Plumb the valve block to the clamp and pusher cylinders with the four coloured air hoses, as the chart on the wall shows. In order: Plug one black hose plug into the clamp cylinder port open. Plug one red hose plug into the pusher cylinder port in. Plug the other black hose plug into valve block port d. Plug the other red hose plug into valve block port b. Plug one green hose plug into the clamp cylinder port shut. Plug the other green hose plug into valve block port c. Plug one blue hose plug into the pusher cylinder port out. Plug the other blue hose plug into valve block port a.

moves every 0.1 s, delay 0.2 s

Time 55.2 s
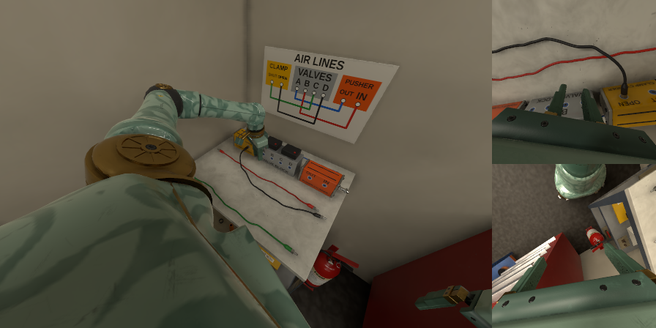C545 R590605248500600500448500585110e609533181 L514628388512599505463500593029e444550357 E559545

L542500457499529500500e530507505
L543499456499529500497
L543498457500528499507
L542499458500528499500
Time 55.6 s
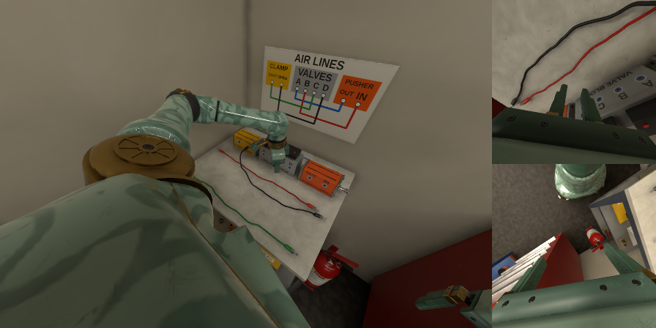C545 R590605248500600500448500585110e609533181 L532628370513599499506500600023e454554360 E559545

L542501458500529500500
L541505459500527500500
L538512460500522500500
L532519462500516499503
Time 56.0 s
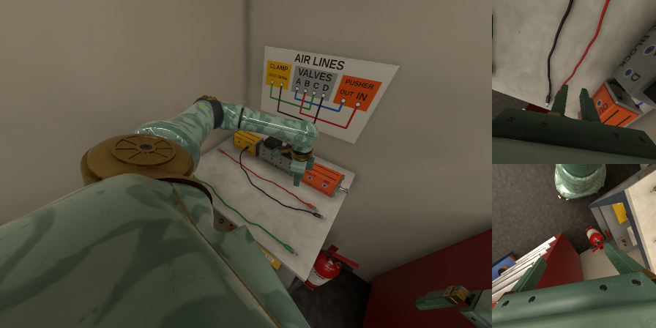C545 R590605248500600500448500585110e609533181 L551628352511599494546500589023e471558360 E559545

L524519471500510499500
L516516480500505499496
L508509490500502500500
L502503496
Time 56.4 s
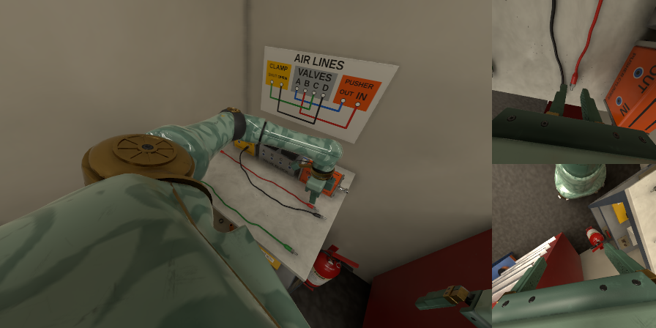C545 R590605248500600500448500585110e608533181 L563635338510599492564500577026e487565356 E559545

hold
hold
hold
hold
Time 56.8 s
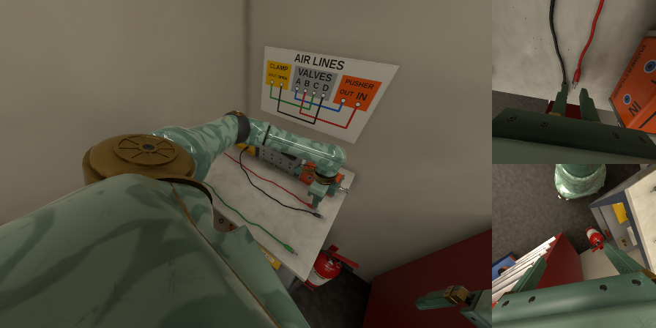C545 R590605248500600500448500585110e609533181 L565637336510599491565500576022e490567354 E559545

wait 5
L498510503500500499500
L496520505
L495521505
L497516504499500499500
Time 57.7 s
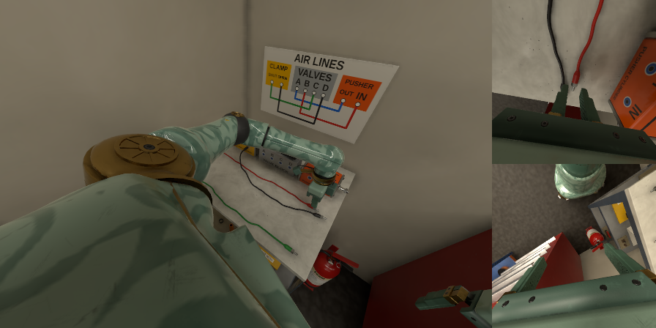C545 R590605248500600500448500585110e608533181 L564640337510599491565500576022e489567354 E559545

L499511501
L500508500
L500505499
L500504499
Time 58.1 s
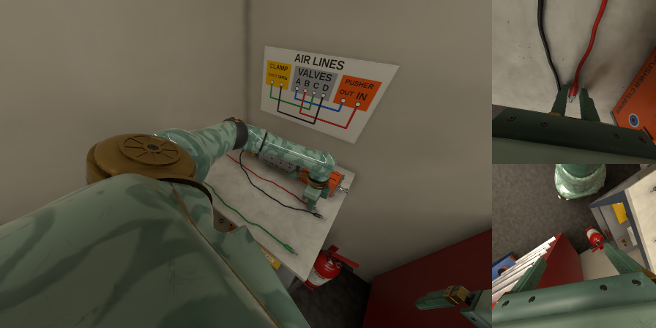C545 R590605248500600500448500585110e609533181 L563646338511599490565500576022e488571353 E559545

hold
hold
L500500500500500500478
hold
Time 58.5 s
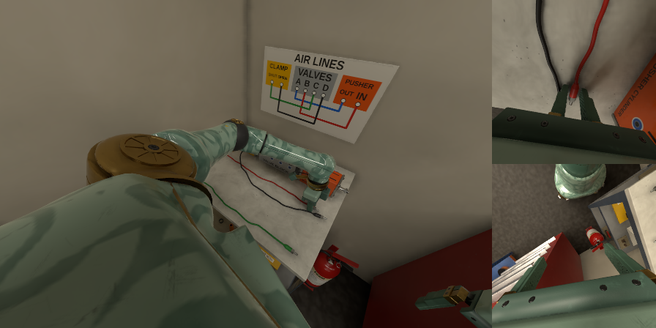C545 R590605248500600500448500585110e609533181 L563648338511599490565500576022e489572353 E559545

hold
hold
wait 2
L500485501
L501470502500499500500
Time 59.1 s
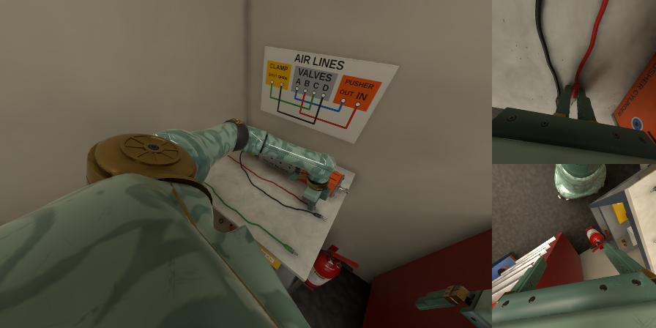C545 R590605248500600500448500585110e609533181 L563648338511599491565500576013e489572353 E559545

L502458503500497500500
L502455503500492501500
L503466503500482501500e501479506
L503481502500473501500
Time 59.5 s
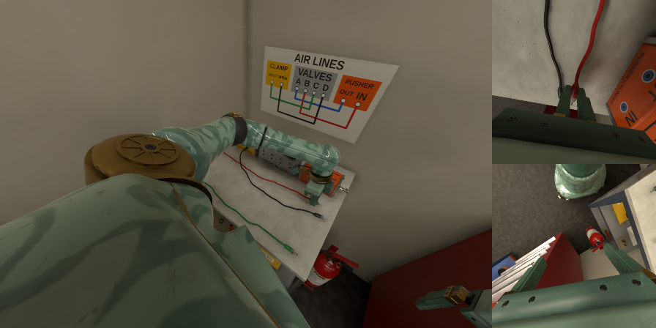C545 R590605248500600500448500585110e609533181 L564638339512599491563500578013e487567355 E559545

L503491502500469500500
L503497503500468500500
L503499503500468500500
L503499503500468500500
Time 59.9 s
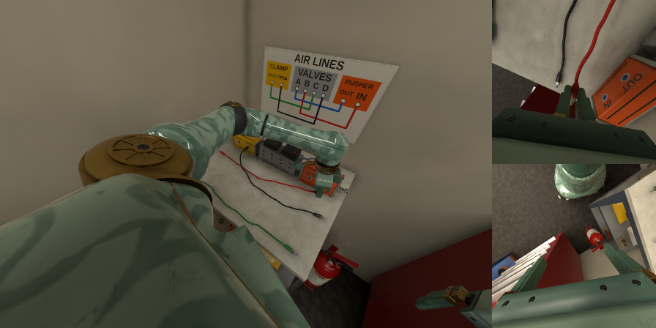C545 R590605248500600500448500585110e609533181 L565628340513599495532500595013e488561357 E559545

L502500502500469500500
L501500502500468500500
L502501503500467500500
L503503505500468501500
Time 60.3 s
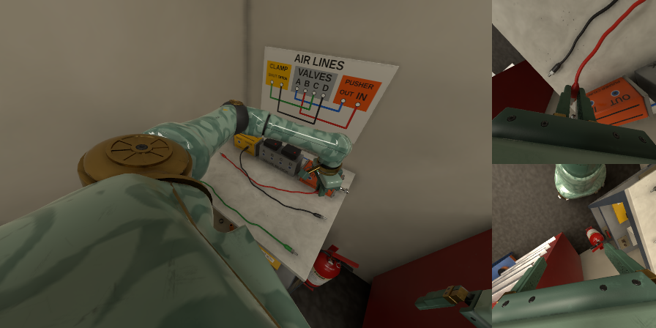C545 R590605248500600500448500585110e609533181 L566628342514599502486500599013e489560356 E559545

L507510508500468501500
L510517512500469500500
L512521513500476500500
L511520512500484499500
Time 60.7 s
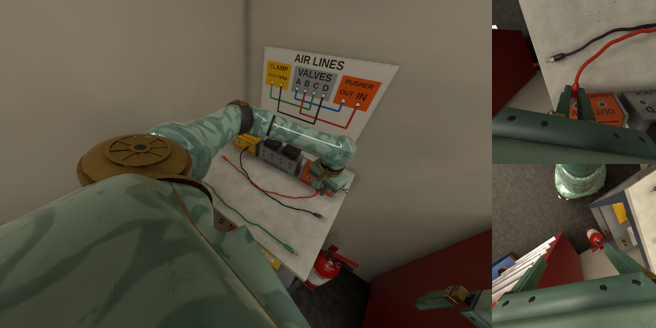C545 R590605248500600500448500585110e609533181 L568630344510599508442500581013e493560355 E559545

L506513507500492499500
hold
hold
hold
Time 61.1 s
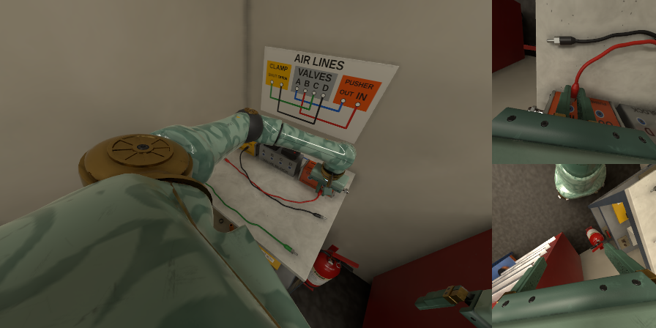C545 R590605248500600500448500585110e608533181 L572638349508599510423500563013e498564352 E559545

hold
L500500500500499500500
hold
L501499500
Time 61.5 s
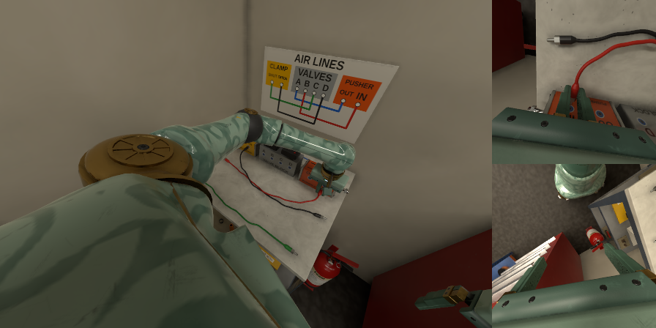C545 R590605248500600500448500585110e609533181 L572638349509599510423500564013e498564352 E559545

L502498501
L503498502
L503499503
L503500503
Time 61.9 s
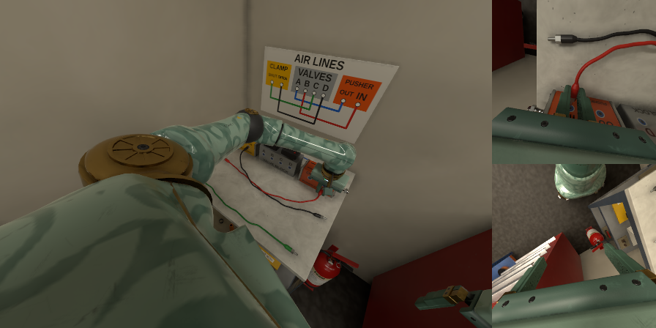C545 R590605248500600500448500585110e609533181 L573638349508599510422500563013e499564352 E559545

L503499504
L503499504
L503499504
L504499504500500500500
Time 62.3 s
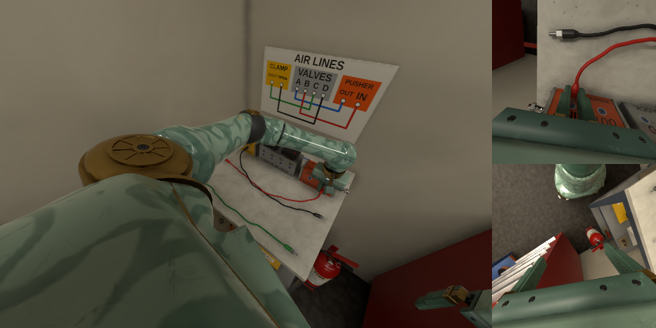C545 R590605248500600500448500585110e609533181 L574638351508599510422500563013e500564351 E559545

L504499504
L505499504
L505499505
L506499506
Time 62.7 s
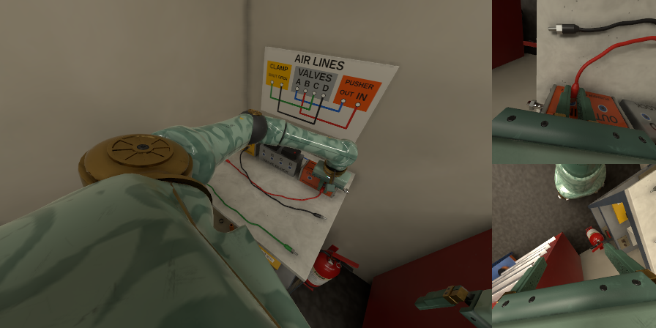C545 R590605248500600500448500585110e609533181 L575638352508599510422500563013e501564351 E559545

L506499507
L507499507
L507499507
L501500501500500500500
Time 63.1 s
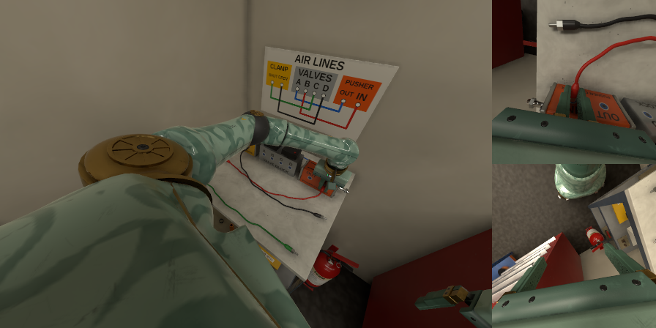C545 R590605249500600500448500585110e609533181 L576638354507599509422500563013e503564350 E559545

L501500500501500499500
L501500500
hold
hold
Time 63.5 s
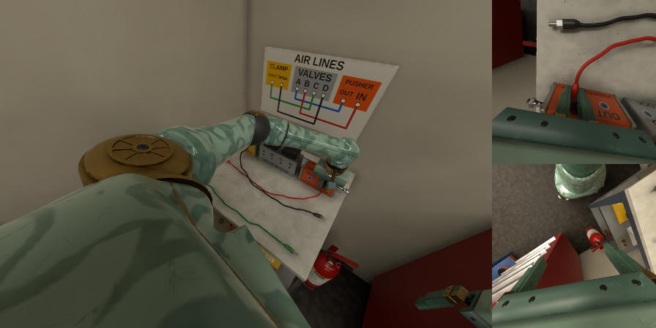C545 R590605248500600500448500585110e608533181 L576637353507599509422499563013e502564350 E559545

hold
L500499498501499499500
L499499497
hold
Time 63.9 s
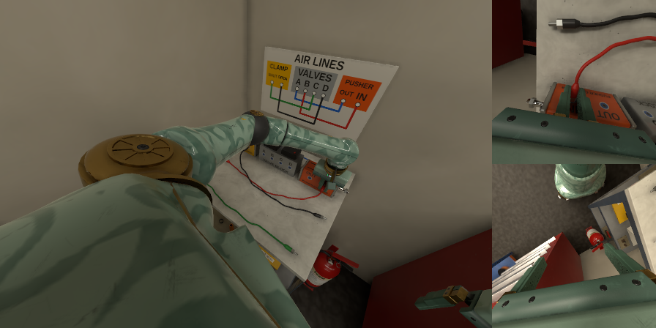C545 R590605248500600500448500585110e609533181 L576638353507599509422500563013e502564350 E559545

hold
L499499497499500500519
L499499498
hold
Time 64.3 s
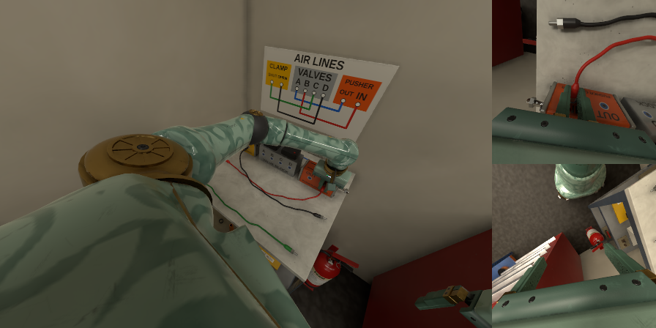C545 R590605248500600500448500585110e608533181 L576638353508599511422499562013e502564350 E559545

L499498499
L494490493500501500500
L489481486500503500500
L487477481500511500500
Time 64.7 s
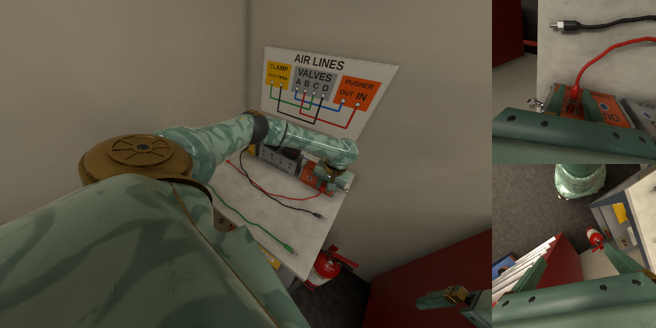C545 R590605248500600500448500585110e609533181 L576637353508599510422500562032e502564350 E559545

L488479479500520500500
L493487483500527500500
L498495487500529500500
L500499489500530500500
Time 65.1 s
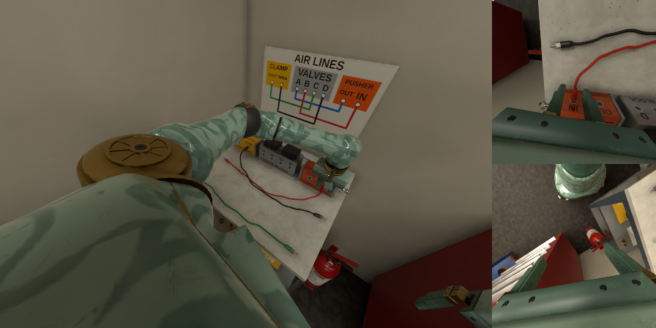C545 R590605248500600500448500585110e609533181 L571629346510599509433500574032e496560354 E559545

L501500490500530500504
L500500490499530500500
L500500490499530500500
L500501490500530500497
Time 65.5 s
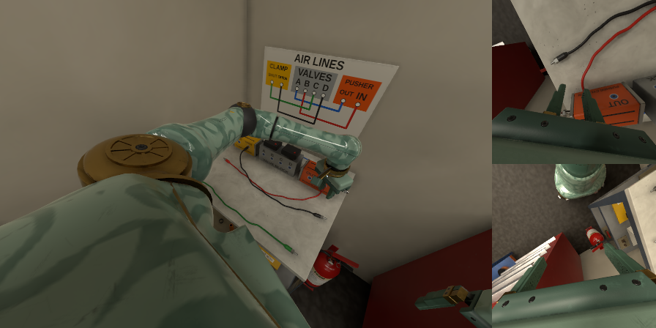C545 R590605248500600500448500585110e609533181 L571628341513599504470500595032e494561354 E559545

L500503488500530500500
L498510483500529500500
L496516480500528500500
L494519481500522500500
